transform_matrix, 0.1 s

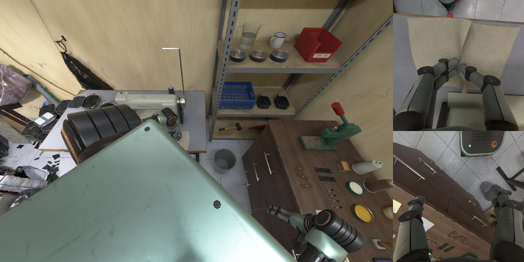R 345 -238 949, 0 0 -100, 0 100 0, 126, tips 0 -75 146, 12 74 147, -12 74 147. L 301 464 846, 0 -1 -100, -71 70 -1, 0, tips 0 9 145, 12 -8 146, -12 -8 146. Camera 100 52 1622, 37 38 -84, 72 -70 0
right matrix: -1.000 -0.001 -0.002 0.345 -0.001 1.000 -0.002 -0.238 0.002 -0.002 -1.000 0.949; gripper: 0.126; thumb: 0.000 -0.075 0.146; index: 0.012 0.074 0.147; middle: -0.012 0.074 0.147
left matrix: -0.701 -0.713 0.004 0.301 -0.713 0.701 -0.007 0.464 0.002 -0.008 -1.000 0.846; gripper: 0.000; thumb: 0.000 0.009 0.145; index: 0.012 -0.008 0.146; middle: -0.012 -0.008 0.146

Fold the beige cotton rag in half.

right matrix: -1.000 -0.001 -0.001 0.345 -0.001 1.000 -0.001 -0.238 0.001 -0.001 -1.000 0.949
left matrix: -0.701 -0.714 0.004 0.300 -0.714 0.701 -0.008 0.464 0.003 -0.008 -1.000 0.847; gripper: 0.035; thumb: 0.000 0.027 0.146; index: 0.012 -0.025 0.147; middle: -0.012 -0.025 0.147
